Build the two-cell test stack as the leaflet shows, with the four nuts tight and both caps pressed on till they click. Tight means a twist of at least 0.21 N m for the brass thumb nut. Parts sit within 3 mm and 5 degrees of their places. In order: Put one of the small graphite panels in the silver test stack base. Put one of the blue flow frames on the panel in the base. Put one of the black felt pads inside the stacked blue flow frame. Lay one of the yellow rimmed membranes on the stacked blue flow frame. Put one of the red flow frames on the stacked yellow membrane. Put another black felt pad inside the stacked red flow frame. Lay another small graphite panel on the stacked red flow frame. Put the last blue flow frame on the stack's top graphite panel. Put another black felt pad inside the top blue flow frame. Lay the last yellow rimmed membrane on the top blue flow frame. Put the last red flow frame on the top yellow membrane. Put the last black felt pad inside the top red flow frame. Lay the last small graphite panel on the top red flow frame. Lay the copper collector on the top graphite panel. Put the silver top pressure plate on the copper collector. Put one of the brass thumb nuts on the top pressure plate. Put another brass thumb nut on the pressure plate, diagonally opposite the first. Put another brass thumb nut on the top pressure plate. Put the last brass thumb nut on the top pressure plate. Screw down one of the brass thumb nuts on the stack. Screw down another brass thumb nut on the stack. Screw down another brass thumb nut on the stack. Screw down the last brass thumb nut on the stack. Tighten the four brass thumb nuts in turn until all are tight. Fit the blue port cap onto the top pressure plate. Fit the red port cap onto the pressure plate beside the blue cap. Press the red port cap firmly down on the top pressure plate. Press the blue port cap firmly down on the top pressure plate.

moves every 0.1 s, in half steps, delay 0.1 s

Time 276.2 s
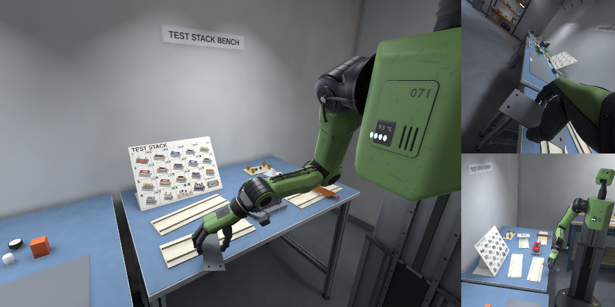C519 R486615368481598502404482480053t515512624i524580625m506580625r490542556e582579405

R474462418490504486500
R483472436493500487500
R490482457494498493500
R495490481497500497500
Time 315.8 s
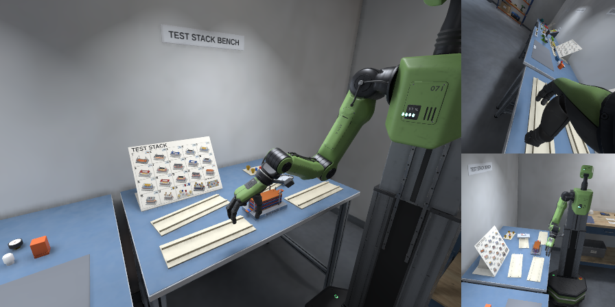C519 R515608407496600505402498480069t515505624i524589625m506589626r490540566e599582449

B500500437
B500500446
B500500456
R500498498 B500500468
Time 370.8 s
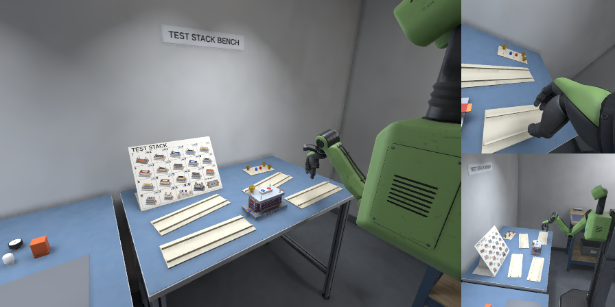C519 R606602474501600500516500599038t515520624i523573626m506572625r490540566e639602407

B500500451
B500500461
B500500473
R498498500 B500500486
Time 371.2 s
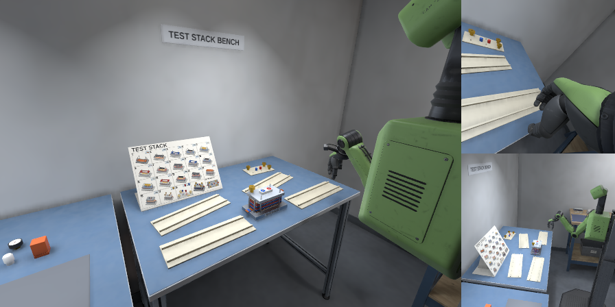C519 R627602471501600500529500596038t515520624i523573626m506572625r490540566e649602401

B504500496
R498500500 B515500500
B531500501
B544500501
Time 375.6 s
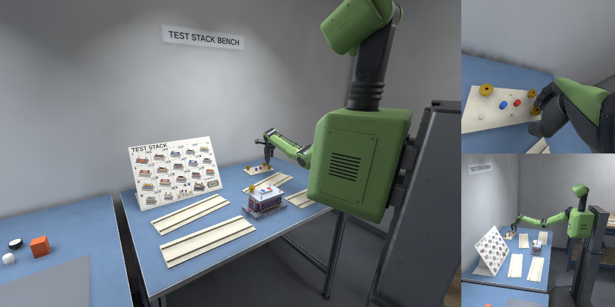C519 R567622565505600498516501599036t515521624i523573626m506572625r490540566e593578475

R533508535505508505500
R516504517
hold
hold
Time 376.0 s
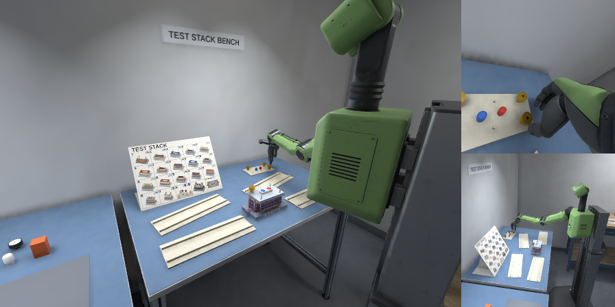C519 R571623570503600500520500598036t515521624i523573626m506572625r490540566e593574477

hold
hold
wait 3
R496504499500500502500
R491510498
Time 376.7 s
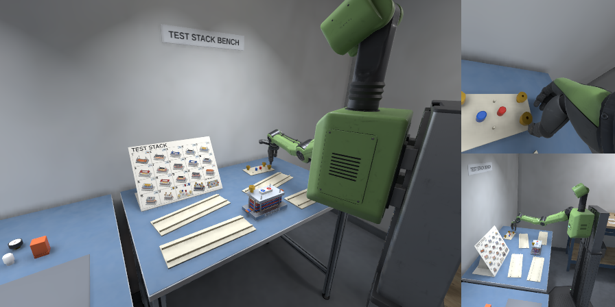C519 R571623570502600500520499598036t515521624i523573626m506572625r490540566e593575477

R489518496499500504500
R489524498
R492526500
R496526499500498502500
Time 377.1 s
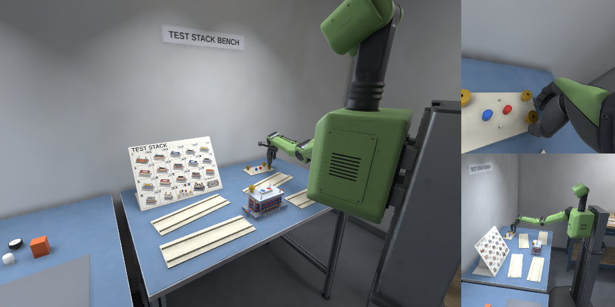C519 R569628570500600500520500598036t515521624i523573626m506572625r490540566e591575477

R498520499
R500512500500498500500
hold
R500500500
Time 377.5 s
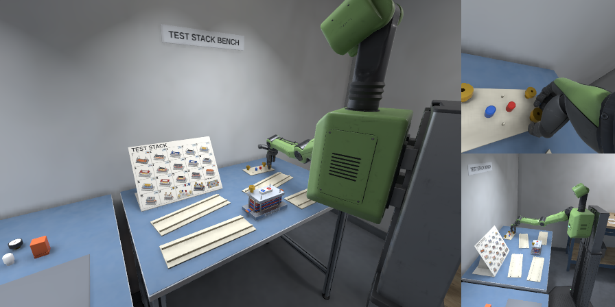C519 R569631570500600500519500598036t515521624i523573626m506572625r490540566e590575476

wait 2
Rt500509500i500490500m500492501
Rt500512500i500487500m500489501
Rt500512500i500493499m500488500
Rt500502499i500497499m500494499
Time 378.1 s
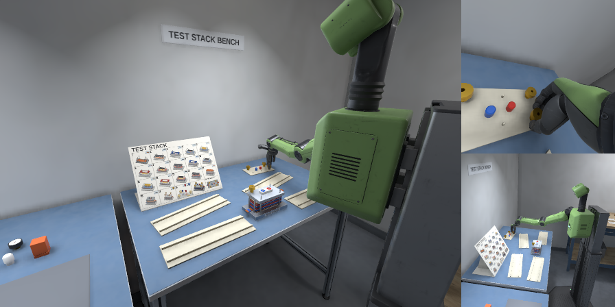C519 R569631570500600500519500598022t515528625i524564626m506565626r490540566e590575476

Rt500506498i500495498m500497498r500500499
Rt501513496i499491498m499495497r500500497
Rt501514496i499492498
Rr500500497
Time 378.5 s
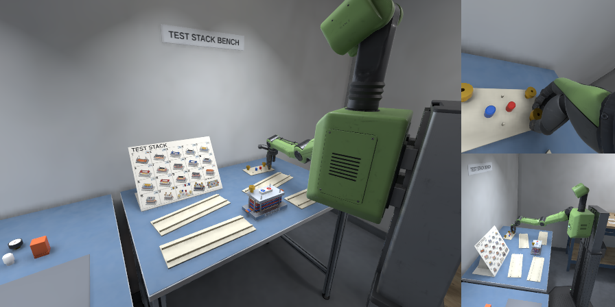C519 R569631570500600500519500598020t515528624i524563626m506564625r490541564e591575476

Rt501514496m500494497r500500497
hold
R500496500t502513497m500494498r500500497
R500492500
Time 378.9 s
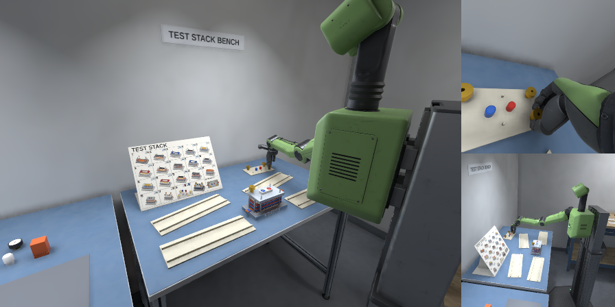C519 R569631570500600500519500598020t515528624i524563626m506564625r490541561e590575476

R500484500500502500500r500501497
R500476498
R500474498500502500500
R500478500500502500500t502514496r500501498
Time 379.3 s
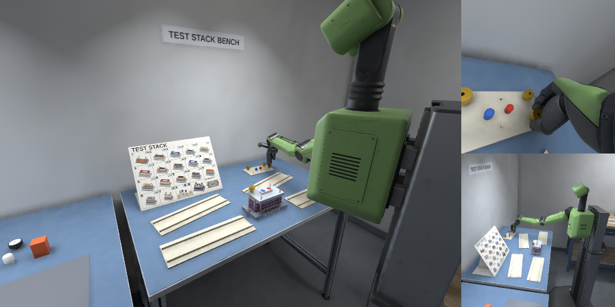C519 R569627570500600500520500598020t515528624i524563626m506564625r490542558e591575476

R500486500500502500500t502516495i499492497m500493497
Rt502517495i498491498m500492497
Rt502518495r500501499
hold
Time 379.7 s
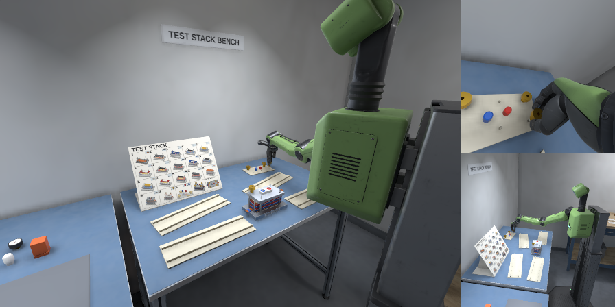C519 R569625570500600500521500598020t515529624i524563626m506564625r490543556e592575477

R500498500i499490497
B497500500
B487500497
B472500493
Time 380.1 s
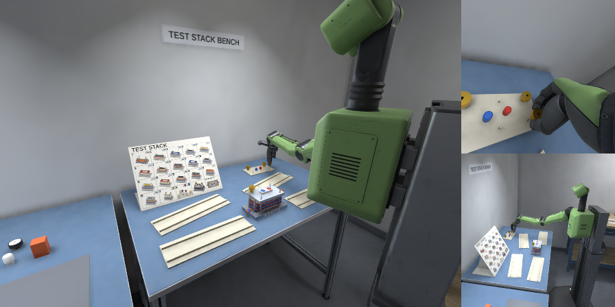C519 R570626569500600500521500598020t515529624i524562626m506564626r490543556e593575475

B458500490
B449501487
B443501485
B440501485
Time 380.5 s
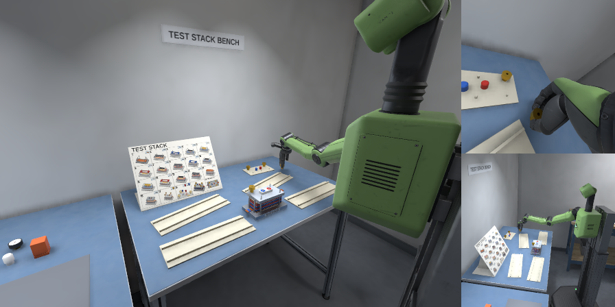C519 R595625554500600500525500597020t515529624i524562626m506564626r490543556e613575461

B441501487
B446501487
B455500489
Rt503518495 B467500492
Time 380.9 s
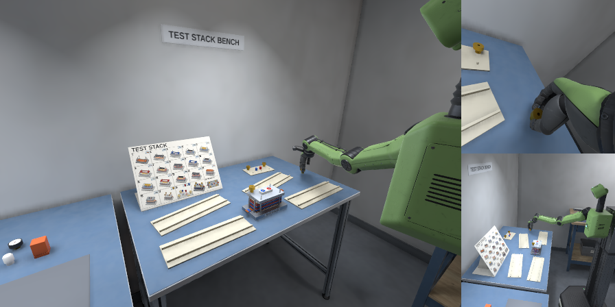C519 R619625538500600500529500596020t515529624i524562626m506564626r490543556e634575443

B481500495
hold
hold
hold
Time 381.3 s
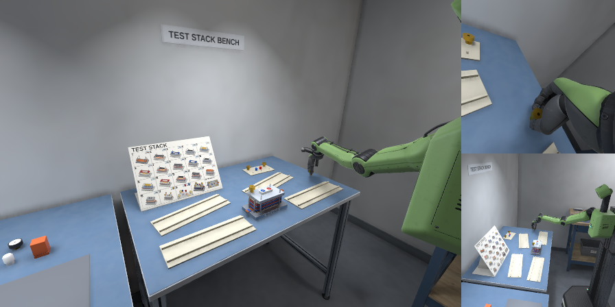C519 R624625535500600500529500596019t515529624i524562626m506564626r490543556e638575440

hold
hold
hold
hold
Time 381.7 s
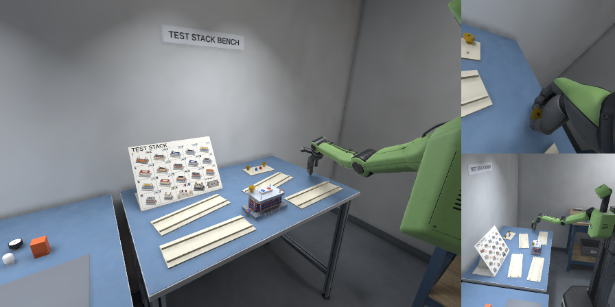C519 R624625534500600500529500596019t515529624i524562626m506564626r490543556e638575440

R484496492500496498500
R467490481497490497500
R445482466497484495500
R427476452496478493500t504518495i498490497
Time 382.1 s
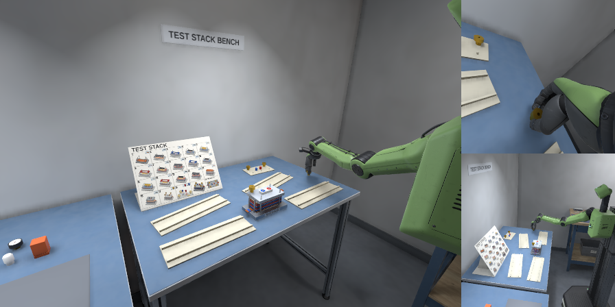C519 R617623531502600499523501597019t515529624i524562626m506564626r490543556e637578438

R421474443496474493500
R422472440497474495500
R426470437497476497500
R427470435497476497500
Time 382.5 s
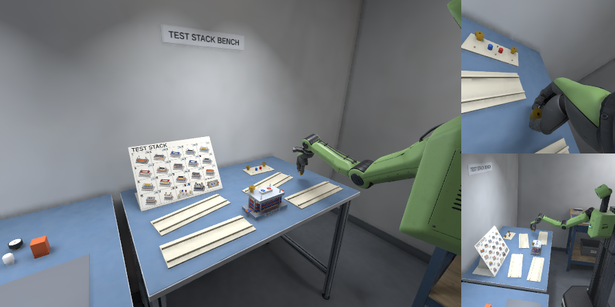C519 R601617518507600498504502600019t516529625i524563626m506564625r490543556e634586432

R428470431498474499500
R432470428498474499500
R435470427498476500500
R437470424500476502500
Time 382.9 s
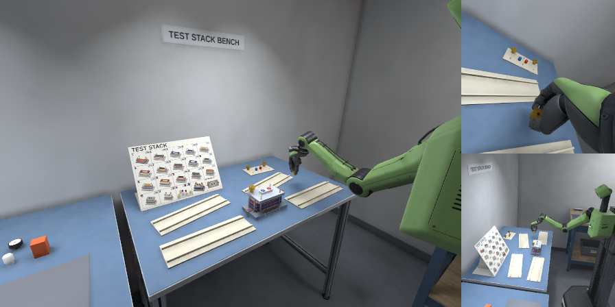C519 R587611502508600499486503599019t516529625i524563626m506564625r490543556e629592426

R438470422500474502500
R440470420499474502500
R442472419499474504500
R446474418499474504500
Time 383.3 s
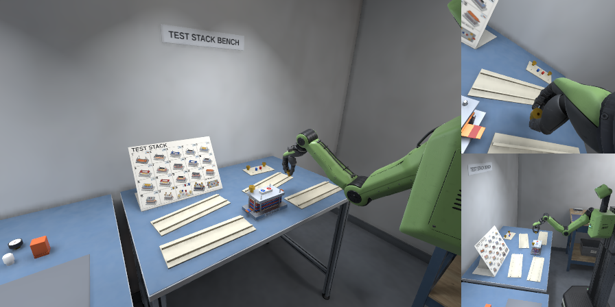C519 R575604485506600501467501594019t517529625i524563626m506564625r490543556e623597419

R447478414499474506500t502518494i498489496
R448482412499474506500
R455490412497474505500
R460496417495476505500
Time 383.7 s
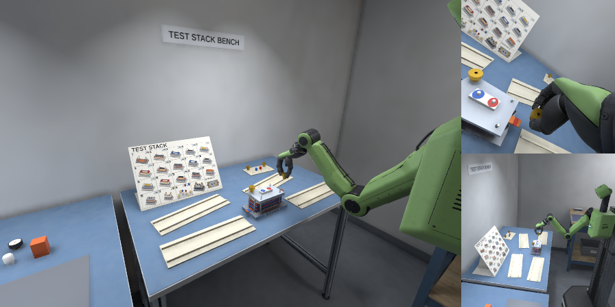C519 R564601467502600501449500586019t516529624i524562626m506564625r490543556e616602410

R470500435495482505500
R480500458497488503500
R489500478
hold
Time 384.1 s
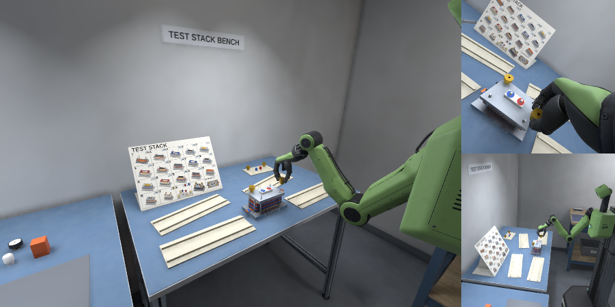C519 R560601457499600499441500581019t516529624i524562626m506564625r490543556e613604404

hold
R500500500500500500500
hold
R498506499
R496514499500498500500
R496522499
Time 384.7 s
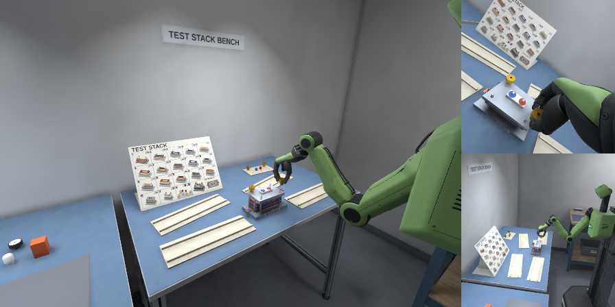C519 R560602457499600499440500580019t516529624i524562626m506564625r490543556e613605403

R496524499502498501500
R498520499
R500514498500498500500
hold
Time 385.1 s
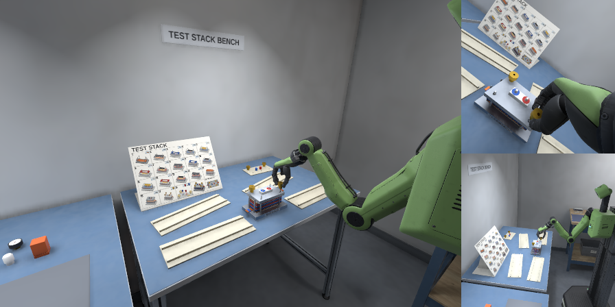C519 R559606456499600500439499579019t516529624i524562626m506564625r490543556e614606400

R498502500500500500500
hold
hold
R502498500
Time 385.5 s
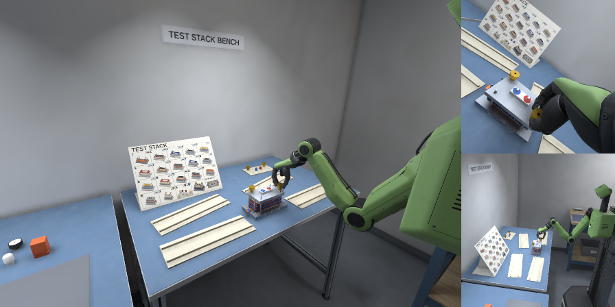C519 R559607457499600500439500579019t516529624i524562626m506564625r490543556e614606400

R502500500500502500500
R502502501
R502504500
R500504500t501518495i498490497
R500506500
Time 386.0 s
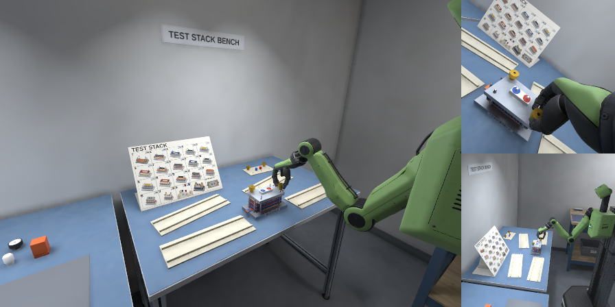C519 R559608457499600499440500580019t516529624i524562626m506564625r490543556e615607400

R500508500
R500510500
R500508500
R500504498
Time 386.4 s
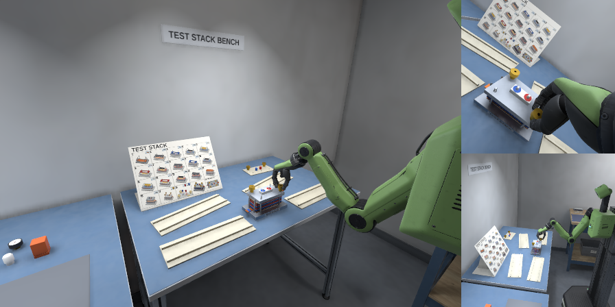C519 R559609457499600499440500580019t515529624i524562626m506564626r490543556e616607399

R500502498
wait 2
Rt502509498i499495499m500496499
Rt500499500i500499500m500499500
Rt500498500i500501500m500501500
Rt500497500i500503500m500503500
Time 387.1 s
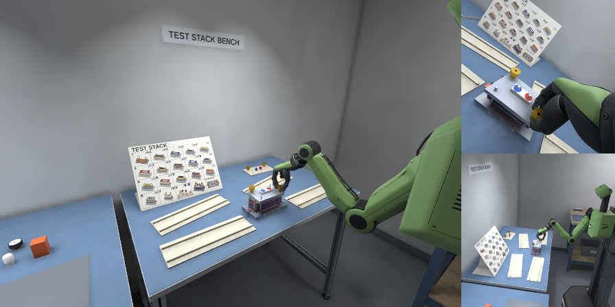C519 R559610457499600499440500580022t515528625i524564626m506566626r490543556e616607399

Rt500497500i500504500m500504500
Rt500493499i500509499m500508499r500499502
Rt500494500m500506499r500498506
R500500500m500503499r500498508
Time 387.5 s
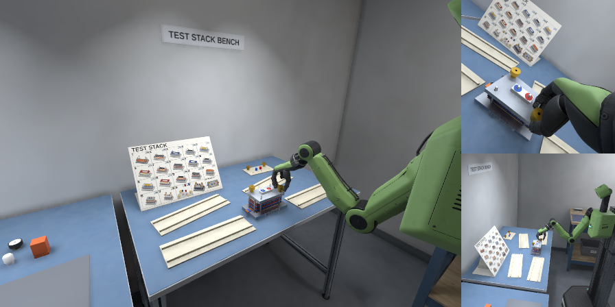C519 R559610457499600499440500580035t515522624i524571625m507573625r490542558e616607399

Rr500498507
Rr500499505
R500492500
R500480500
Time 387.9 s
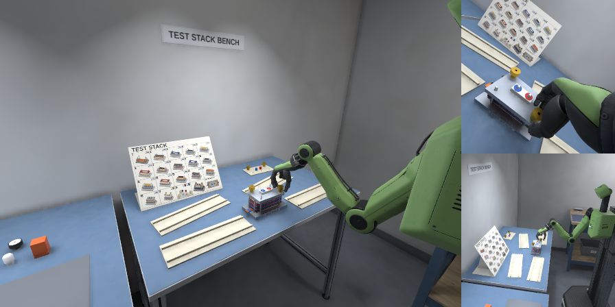C519 R559610457499600499440500580038t514520625i524573625m507573625r490540565e616607399

R500466500
R500458500
R500464500
R500482500
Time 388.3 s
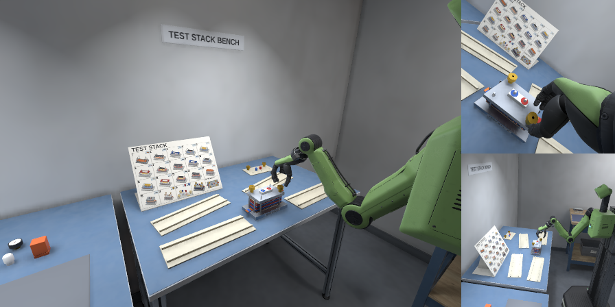C519 R559602457499600500440500580038t514520625i524573625m507573625r490540566e613605402

hold
hold
R510504514500506498500t501502500i499500500
R520508532501512496500t501501500i499499500
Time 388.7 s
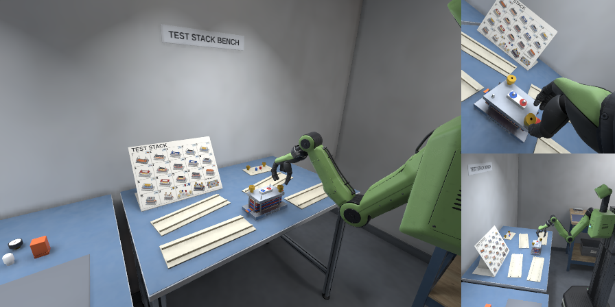C519 R560602458499600499441500581038t515520625i524573625m507573625r490540566e613604404

R534514556501518494500
R548518573500524492500i500499500
R556520581500528492500
R561520582503530493500
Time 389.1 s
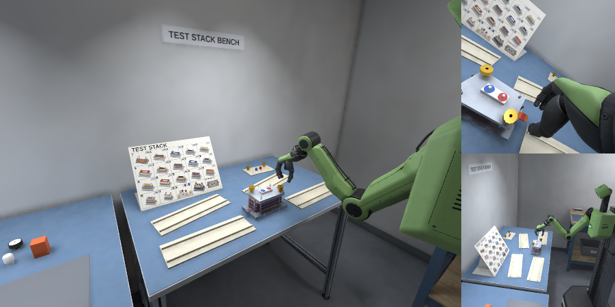C519 R569605472505600499455503589037t515521625i523572625m507573625r490540566e620601412

R564520579503530493500
R565520577501528494500
R567522577501528494500
R569522576501528496500
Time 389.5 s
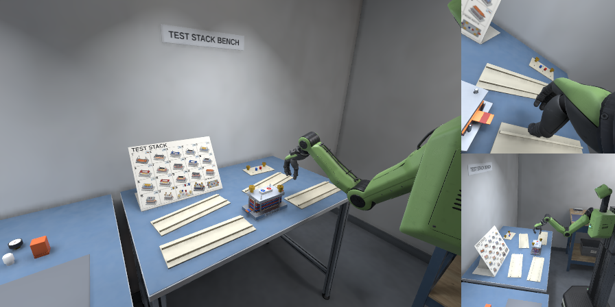C519 R583610489510600498476505597037t515521625i524572625m507573625r490540566e629597421

R571520574501528496500
R574518571501528496500
R576518568503528497500
R577520566504528499500
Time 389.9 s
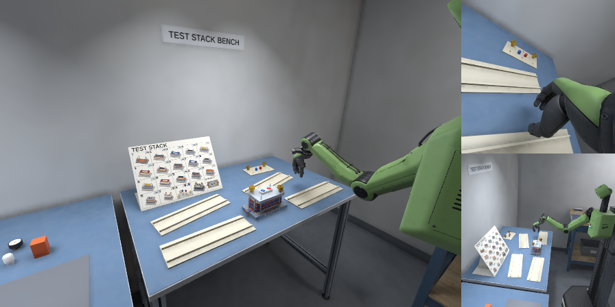C519 R598614505512599496498505600037t515521625i524572625m507573625r490540566e636592427

R579518564502528500500
R583516563502528500500
R584518558504528501500
R585516556505528503500
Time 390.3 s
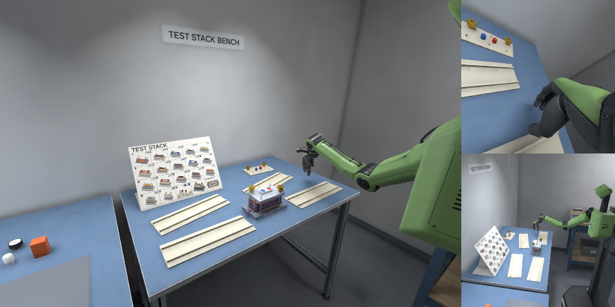C519 R616619518510599495519503598037t515521625i524572625m507573625r490540566e641585433

R589514553505528503500
R590512551507528504500
R591514544507526504500
R585510537507524504500
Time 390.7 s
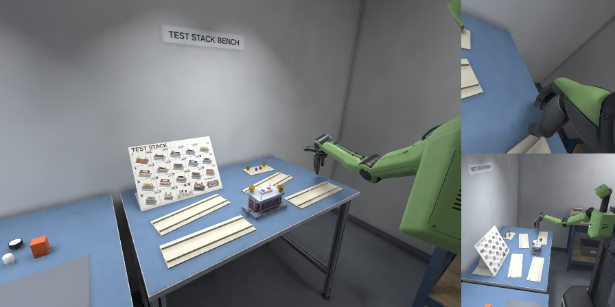C519 R635622530506600496539501592037t515521625i524572625m507573625r490540566e645578438

R566506526507520504500
R543504517505514503500
R520502506
hold
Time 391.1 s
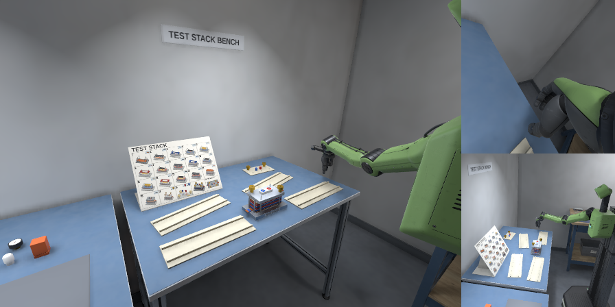C519 R645623534503600499548500588037t515521625i524572625m507573625r490540566e648574440

hold
hold
B500500501
B500500509
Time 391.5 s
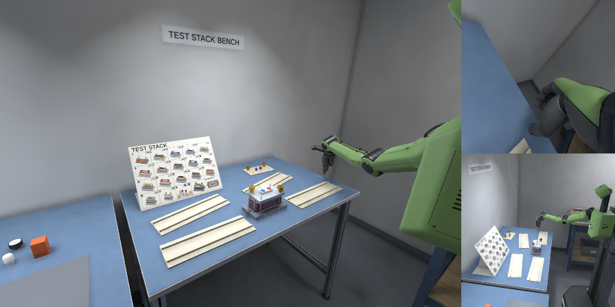C519 R645623534503600499548499588037t515521625i524572625m507573625r490540566e648574440

B500500520
R498498500 B500500525
R496498501 B500500517
R500500500 B505500505
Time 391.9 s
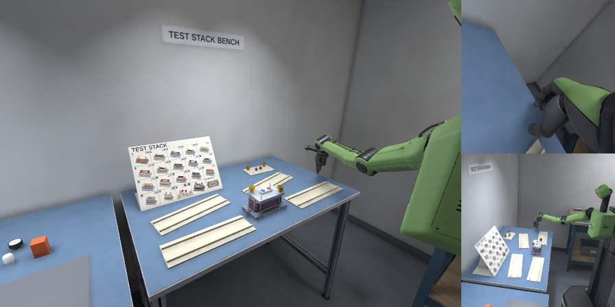C519 R632623535504600499543499590037t515521625i524572625m507573625r490540566e641574441

B516500499
B530500499
B543500501
B552500502
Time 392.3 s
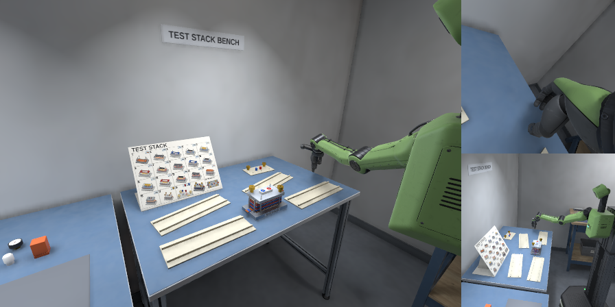C519 R625623543503600499543499590037t515521625i524572625m507573625r490540566e633574449

B558500501
B561500501
B560500501
B555500501
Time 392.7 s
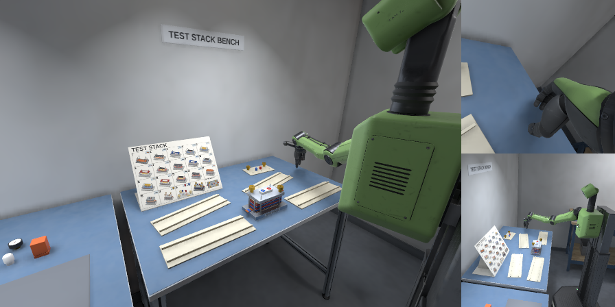C519 R606623561503600499543499590037t515521625i524572625m507573625r490540566e614574467

B546500500
B535500500
B521500500
B508500502
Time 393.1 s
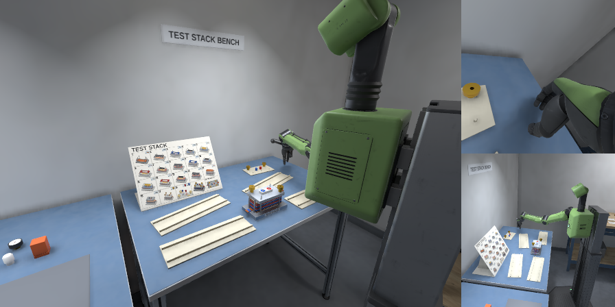C519 R594624572504600499543499590037t515521625i524572625m507573625r490540566e603574478

B500500513
B499500530
R496498499 B499500546
R492502500 B500500557
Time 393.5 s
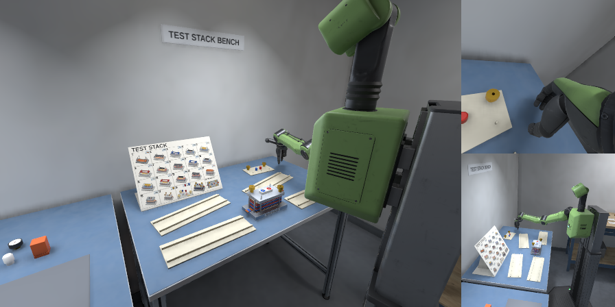C519 R578623572503600500535499593037t515521625i524572625m507573625r490540566e593574479

R494500499500500500500 B500500561
B500500558
B500500546
B500500530
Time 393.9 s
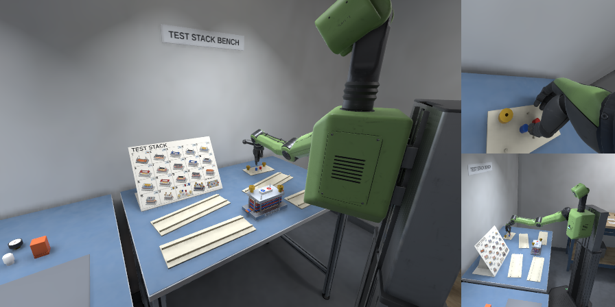C519 R541623568503600500519499598037t515521625i524572625m507573625r490540566e573574479

R502500501
R505500503
hold
R500500500
